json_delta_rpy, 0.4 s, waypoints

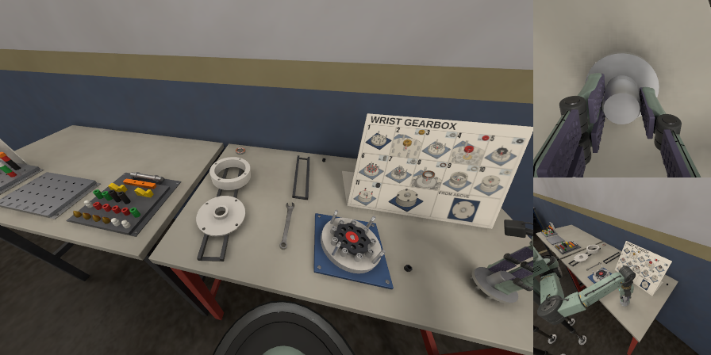R 488 -470 57, 0 0 -100, -85 52 0, 31. Base. Head 12 42. Camera 238 17 487, 73 15 -67, 21 -98 0

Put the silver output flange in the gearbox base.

{"arm": {"position": {"x": 11.8, "y": 73.1, "z": 77.9}, "rotation": {"roll": 0.1, "pitch": 0.0, "yaw": 15.9}, "grip": 0.16}, "base": {"forward": 0.1, "left": 0.0, "turn_left": 0.0}, "head": {"pan": 0.1, "tilt": 0.0}}
